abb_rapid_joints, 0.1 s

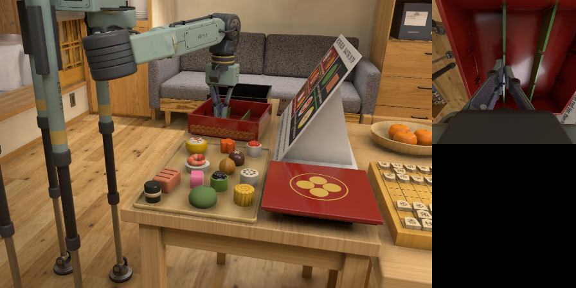R joints 71 93 -79 137 100 -95 -18, 550 -12 798, 0 0 -100, 99 -10 0, 3. Torso joints 559. Base. Camera 751 -1067 1133, -18 91 -37, 98 21 2
MoveAbsJ [70.7,93.3,-78.9,136.6,100.5,-95.1,-17.5], vmax, fine, tool0;
g_MoveTo 2.9;
Set_torso [559.1];
Set_base [0.0,0.0,0.0];

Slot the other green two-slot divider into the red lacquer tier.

g_MoveTo 16.9;
Set_base [-0.1,0.0,0.0];
